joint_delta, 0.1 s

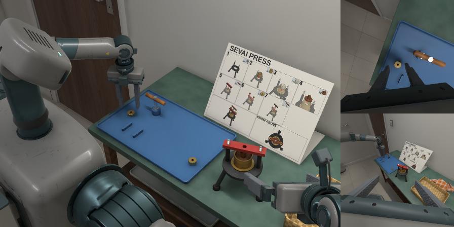R joints 8 59 44 134 -64 95 2, 390 -355 421, 44 69 -58, 76 -63 -16, 128. L joints 65 58 -77 90 -103 82 67, 606 440 62, 0 1 -100, 57 -82 -1, 55. Torso joints 765. Base. Camera -185 -649 1133, 52 56 -65, 71 -70 -4

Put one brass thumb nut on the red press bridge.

R500500500500500500500500 L487493497490492485499500 B500500500
